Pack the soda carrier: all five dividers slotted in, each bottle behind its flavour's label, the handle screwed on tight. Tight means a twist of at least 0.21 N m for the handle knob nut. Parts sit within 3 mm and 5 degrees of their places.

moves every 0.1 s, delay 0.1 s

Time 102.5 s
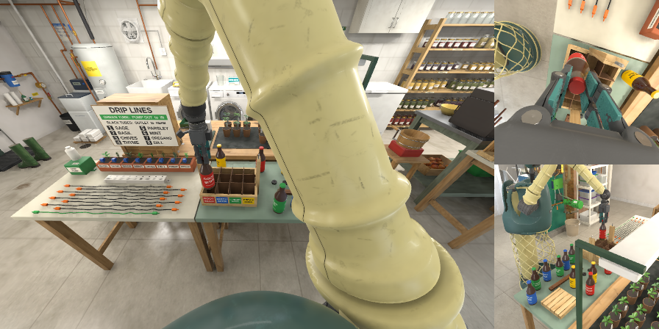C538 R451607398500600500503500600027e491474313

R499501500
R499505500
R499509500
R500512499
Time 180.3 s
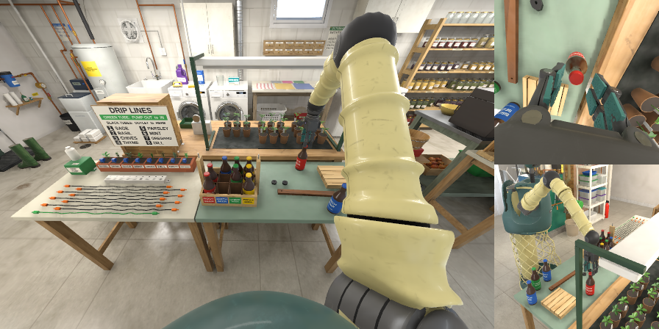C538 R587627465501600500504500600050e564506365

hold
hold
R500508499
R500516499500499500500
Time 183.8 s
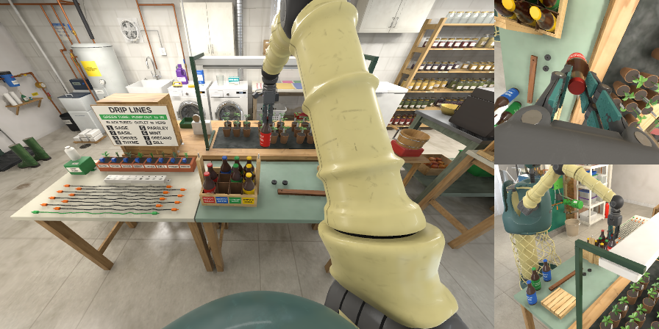C539 R517588464501600500503500600026e525490351

R447481488
R449481485
R451481482
R453481479e479490481
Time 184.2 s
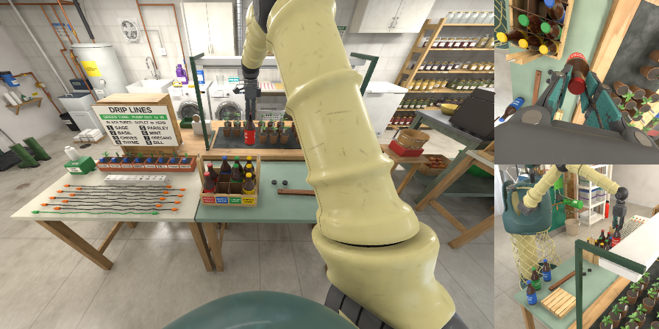C539 R495581457501600500503500600026e513487344

R453481477e479489480
R452481474e477489478
R453482472
R453488471
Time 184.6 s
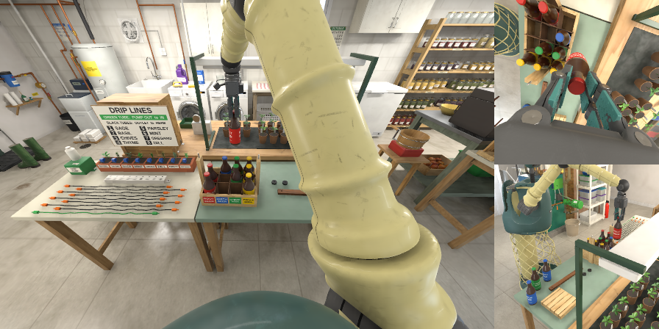C539 R477575447501600500503500600026e503483335

R454496471
R457510473
R461523476
R469537481
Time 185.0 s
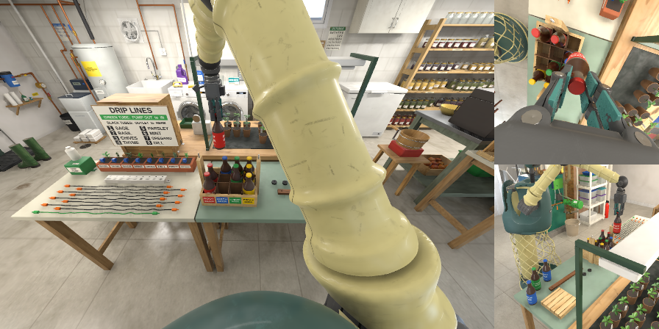C538 R459579436501600500503500600026e492483327

R478545486
R488548491
R494546495
R497535498
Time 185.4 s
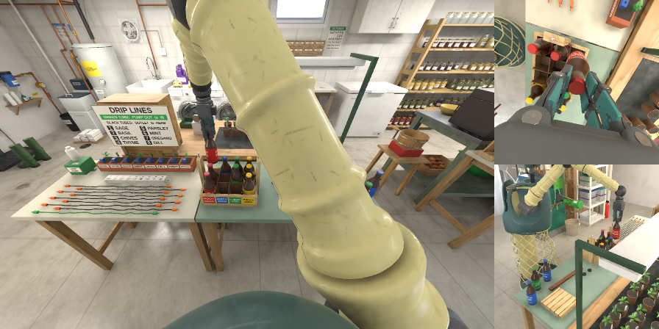C538 R452600432501600500503500600026e485488329

R499525499
R500512499
R500504499
R500499499
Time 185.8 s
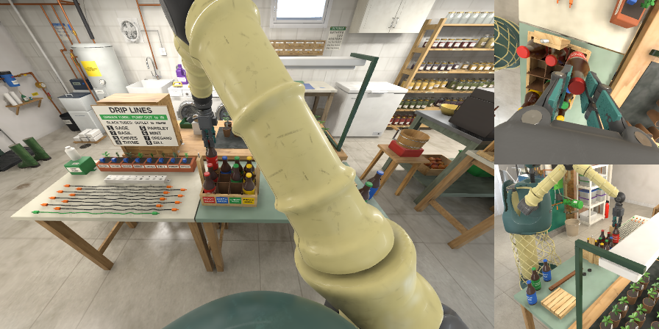C538 R452608432501600500503500600026e484491331

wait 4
R501498499
hold
hold
hold
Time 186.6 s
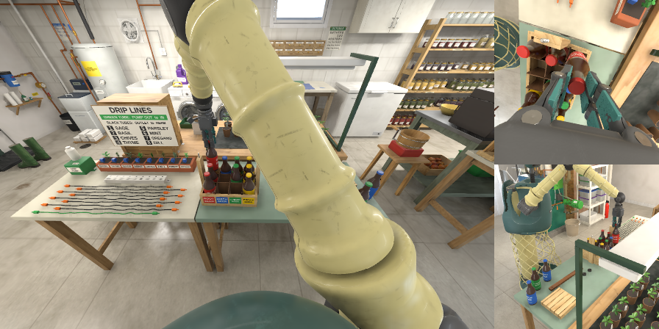C538 R452608432501600500503500600026e484491331

R500498499500500499500
R500500499500500498500
R500504499500500498500
R500508499
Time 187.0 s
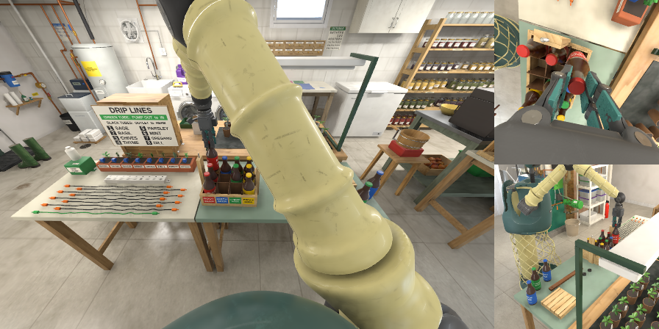C538 R452609431503600500503500600026e482493331

R500513500
R500519500
R500530499e497513511
R499539499e496517514
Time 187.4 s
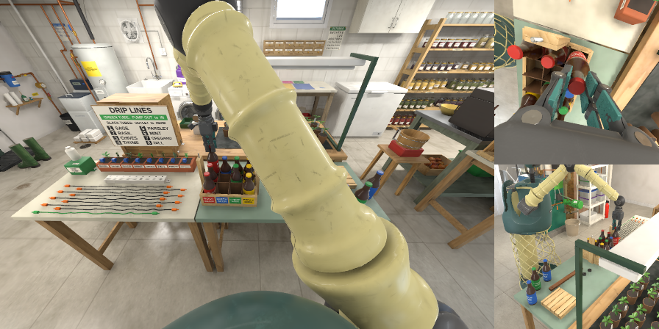C538 R452619432503600500503500600026e481496335

R499536499e496516513
R500526499e497512510
R501511499e498506505
R501501499e499502501
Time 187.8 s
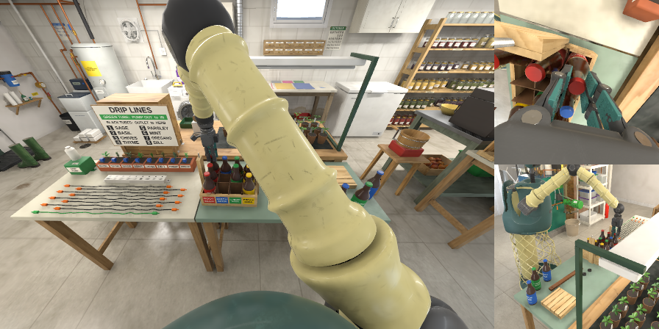C539 R452631431503600500503500600026e479502339

Re500499500
hold
R500498500
R500500500
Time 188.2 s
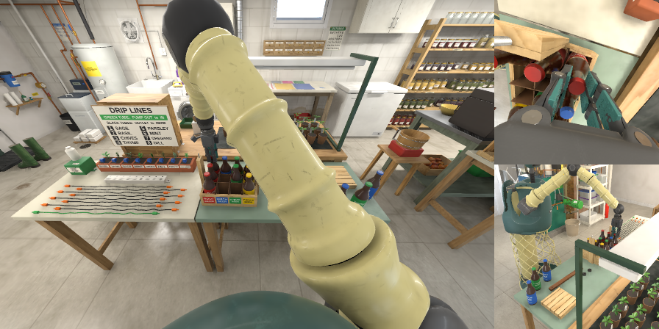C538 R452631432503600500503500600026e479502339

R501501500
R501501500
R501502500500500500515
R500501499500500500514
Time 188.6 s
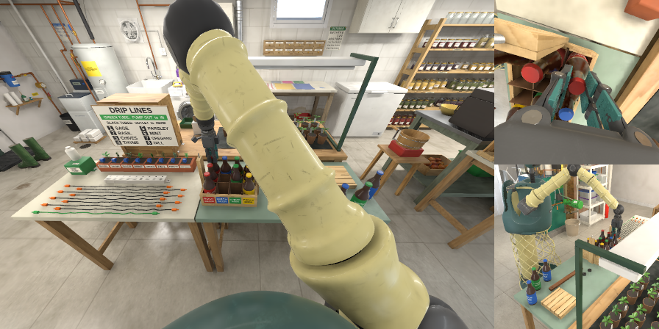C538 R452633432503600500503500600028e479503339

hold
hold
R500501500
hold
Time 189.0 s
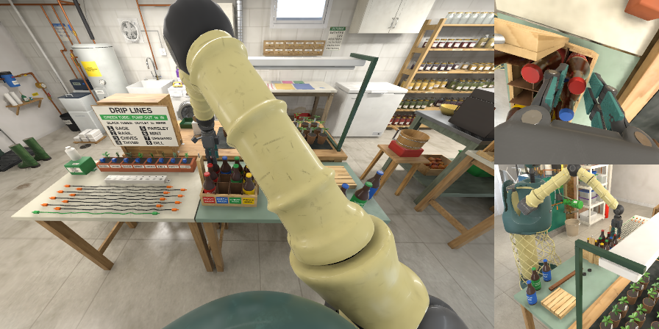C538 R452633432503600500503500600041e479503340

hold
hold
R501487500
R503473499
R512461495
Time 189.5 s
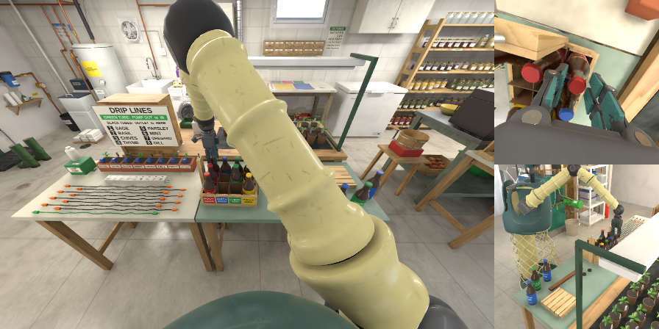C539 R453629432503600500503500600041e480500337

R522457492
R534461489
R543470487
R548479485500500500500e531471486
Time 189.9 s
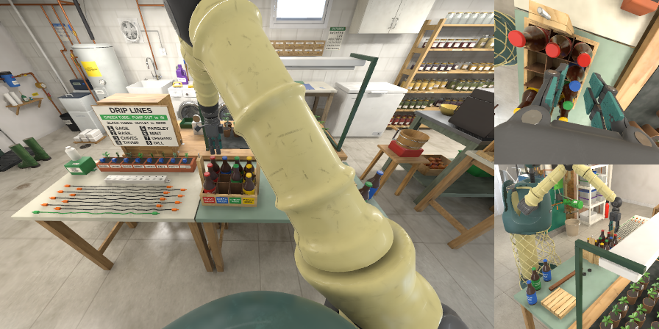C538 R466612427503600500503500600041e489487330

R551484484
R552490482
R552493482
R552496482
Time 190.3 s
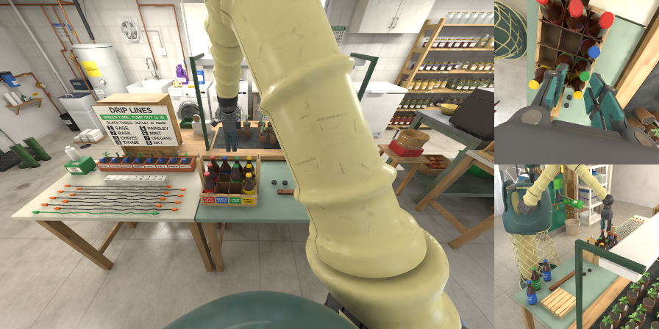C538 R489606420502600501503499600041e502476325

R553497483499501500509
R553498483
R554499483
R553499483
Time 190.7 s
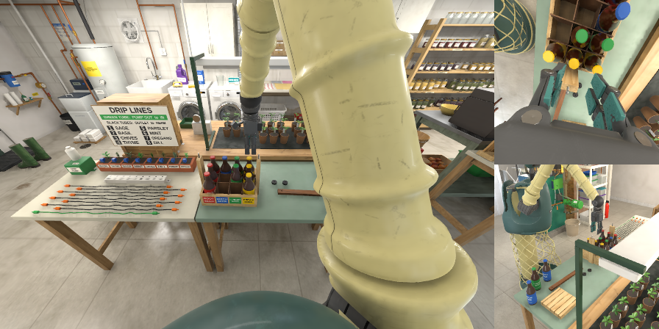C538 R509606414501600500503500600050e516469322

R551499483e533488493
R553500483e535489494
R553500484500500500500e533491493
R552499484
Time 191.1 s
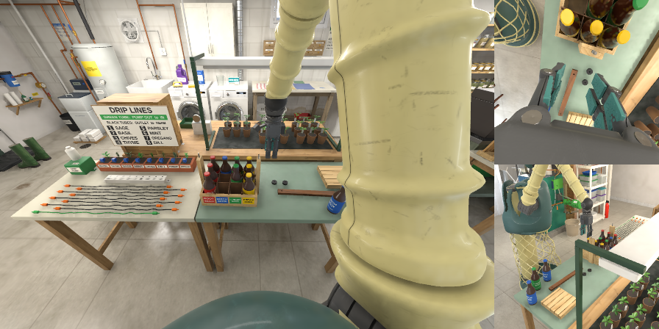C538 R532606406501600500503500600050e531464319

R551499483
R552499483
R553499483
R553500483
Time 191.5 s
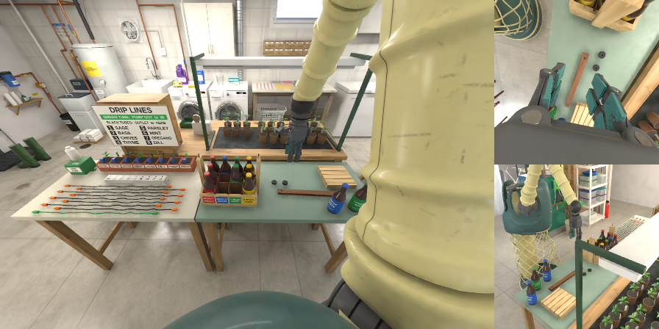C538 R557605398501600500503500600050e545461315

R552500483e534496492
R552500483500500500500e535497491
R552500484e532499491
R552502483e527500493
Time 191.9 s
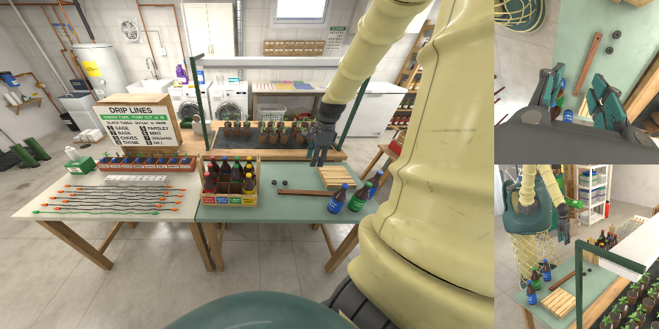C538 R580606391500600501503499600050e561460311

R551504483e514501499
R550510483e501505509
R547518485e499509519
R538529488e510513524
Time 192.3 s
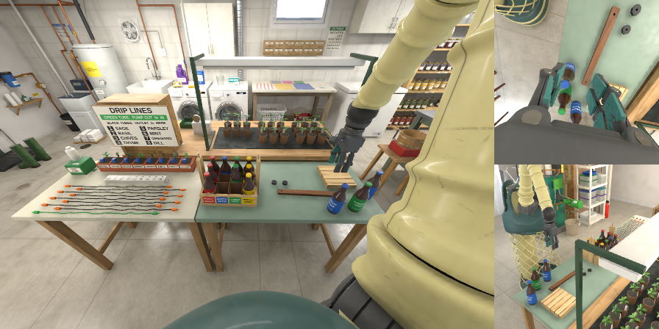C538 R600609385500600501503499600050e566462314

R528538491e521517525
R515535495e518516522
R505524498e510512516
R499512499e503506510
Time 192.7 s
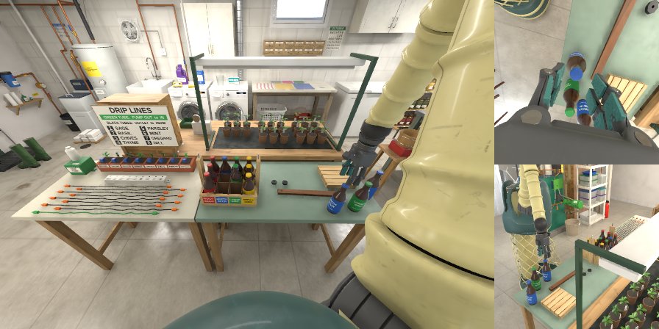C539 R610624381500600500503500600050e573468322

R498505498e501503505
R499501499500500500500e500501502
hold
hold
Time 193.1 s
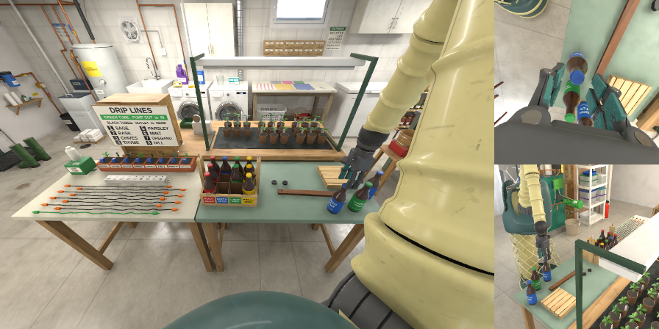C538 R610626381500600500503500600050e574469324

hold
hold
hold
R499500500
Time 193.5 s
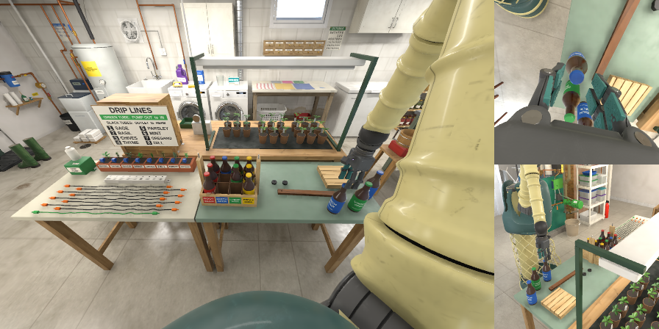C538 R610626381500600500503500600050e574469324

hold
hold
hold
R499508500
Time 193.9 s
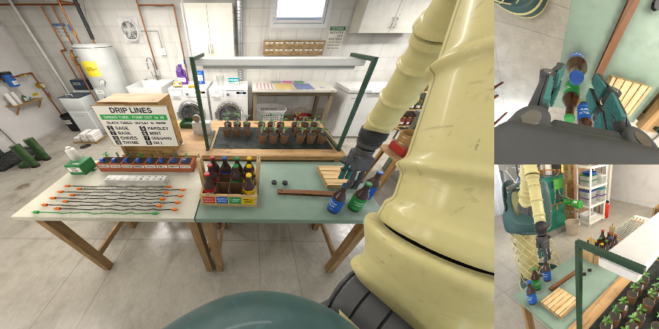C538 R610626381500600500503500600050e574469324

R499517500
R500521500
R500517500
R499509499
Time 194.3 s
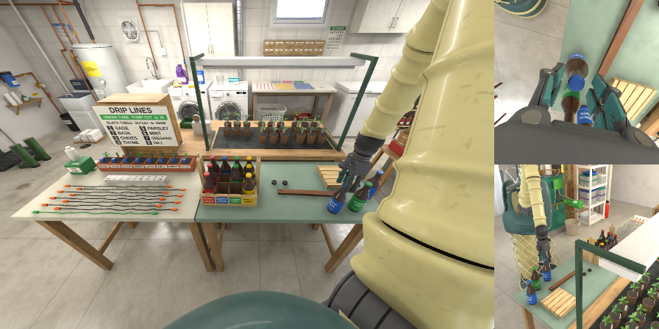C539 R609635381500600500503500600050e576473328

R499502499
hold
R500499500500500500460
R500500500500500500460
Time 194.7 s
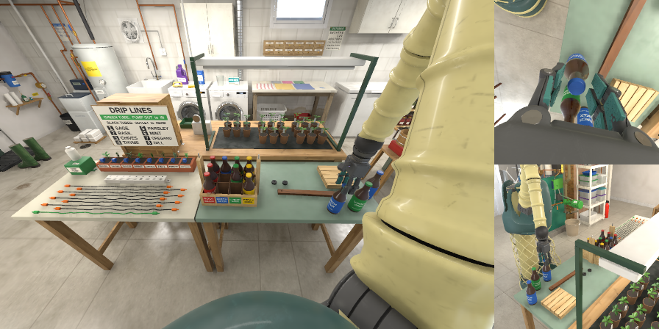C538 R610635382500600500503500600038e577474329

R500500500500500500460
R499499499500500500473
hold
hold
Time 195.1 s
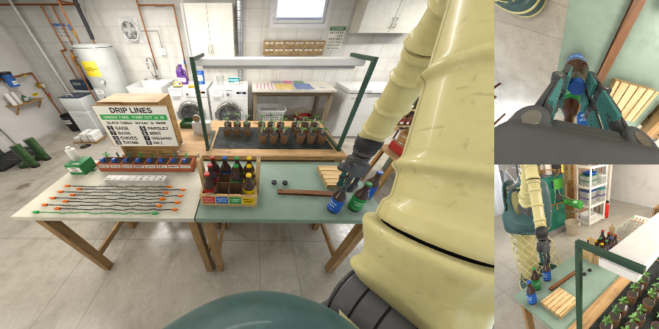C538 R610635381500600500503500600026e577473329

R499487499
R497474499
R490460499
R480453498
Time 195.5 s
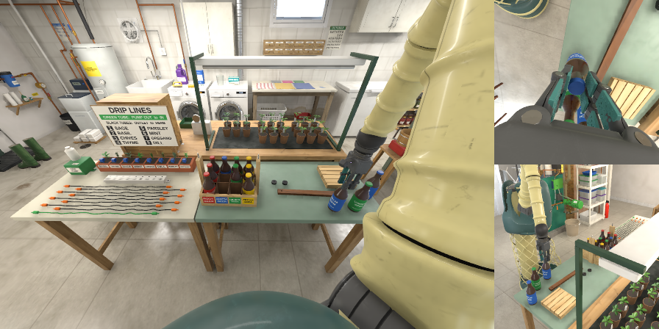C539 R608626381500600500503500600026e571469323

R469454497
R462460495e465480469
R458466495
R456470496
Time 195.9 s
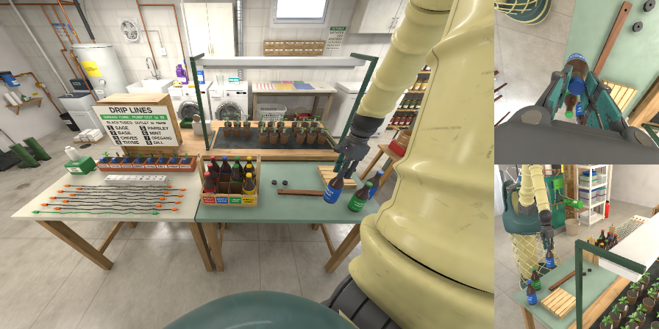C538 R593609380500600500503500600026e556460310

R452473496
R450475495
R450479495
R449481496e467494477
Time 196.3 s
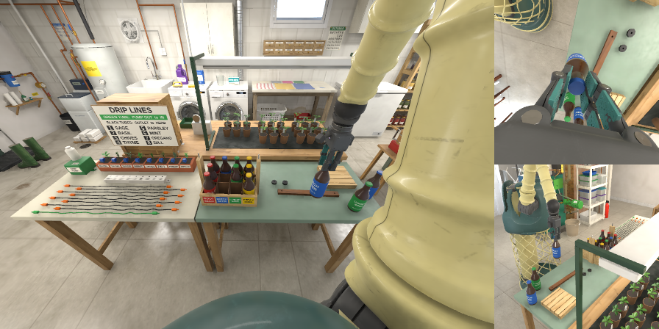C538 R573599378500600500503500600026e540455300

R448482499
R448483501
R448484506
R449485511
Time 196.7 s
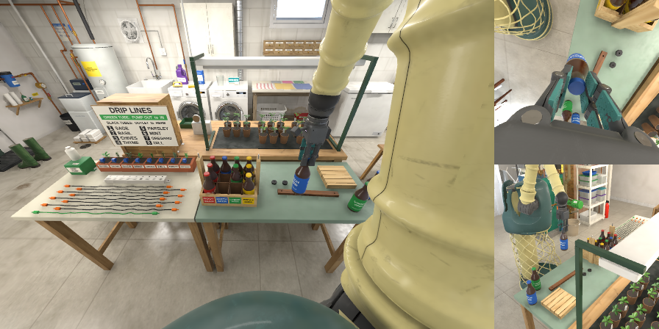C538 R551592378501600500503500600026e525455292

R450485516
R452485518
R451484519
R452485519
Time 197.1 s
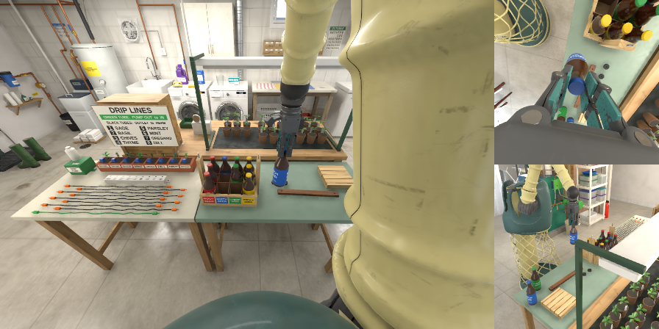C538 R530586385500600499503501600026e512457290

R452484521
R452485522
R453485522
R452484522e481509505
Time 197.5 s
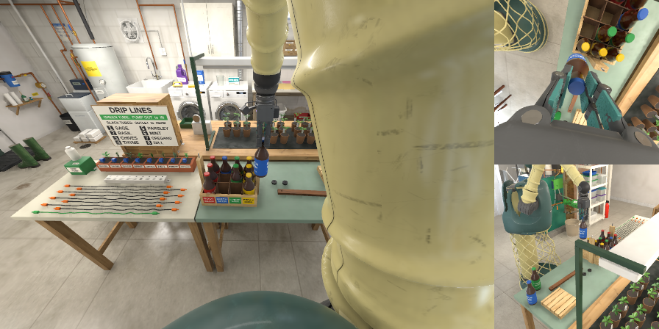C538 R509580394500600499503501600026e501461291

R453485522e485508507
R453487522e497505512
R452490524e497507516
R453496524e497508520
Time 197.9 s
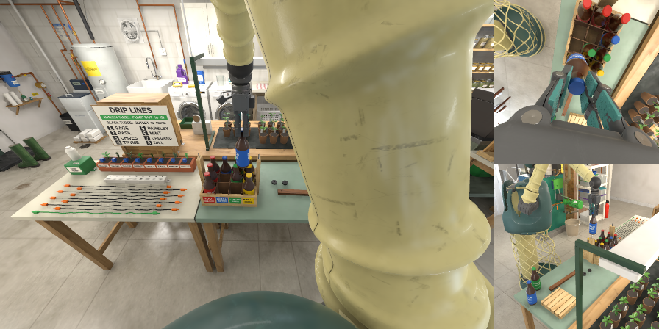C538 R488575404501600499503501600026e496465296

R456509522e498510525
R460522520e492515528
R470536516e486519527
R479544511e488518526
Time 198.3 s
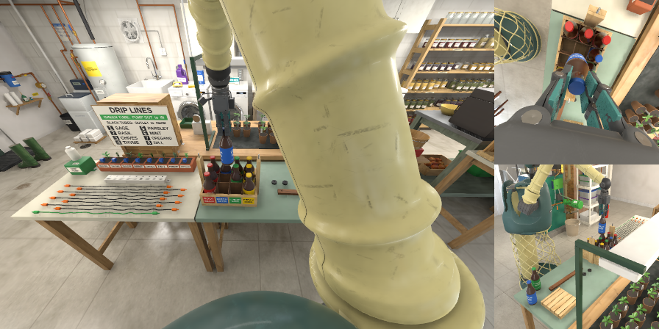C539 R471587413500600500503500600026e492471307

R487548506e501514529
R494545503e505512527
R499535501e501510519
R500524499e499508512
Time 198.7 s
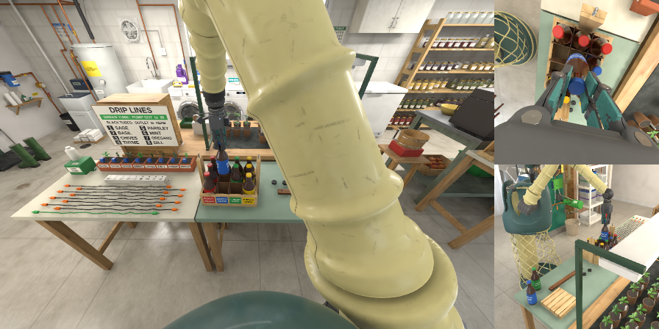C539 R468604414500600500503500600026e491477318

R499511499e499504506
R500504499
R501500499501500500500
hold
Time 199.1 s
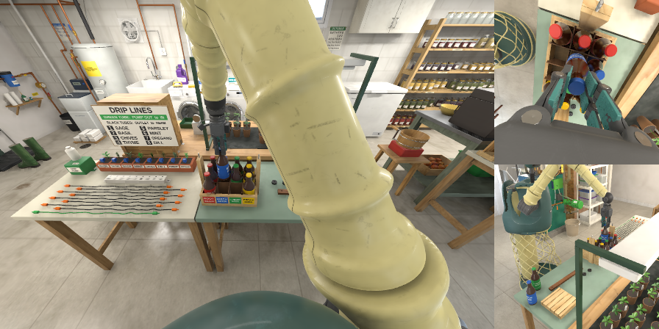C539 R468608414500600501503499600026e491479320

hold
hold
R500501500
R500505500
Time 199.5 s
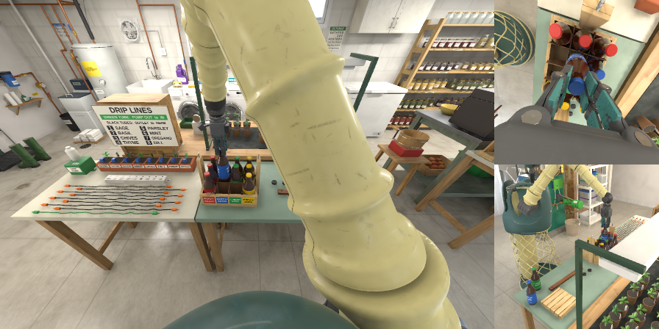C538 R468609414500600501503499600026e491479320

R500509499
R500511499
R500517499
R500524499
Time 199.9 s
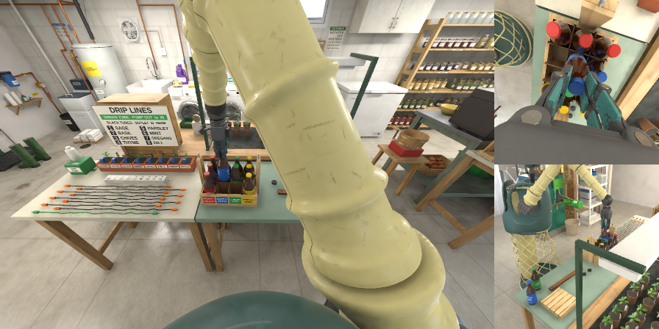C538 R468616414500600501503499600026e490481323

R500532499
R500535500
R500528499
R500518499
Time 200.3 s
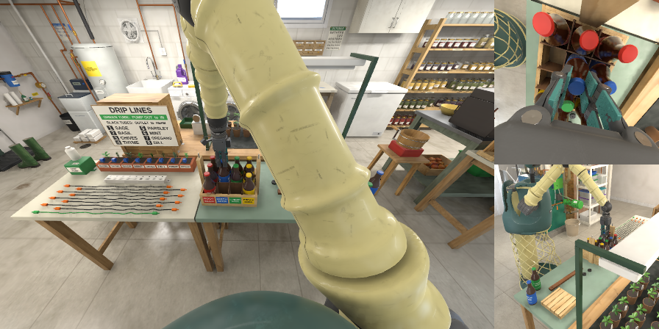C539 R468629414500600501503499600026e487487329

R499507499
hold
hold
hold
R500499499
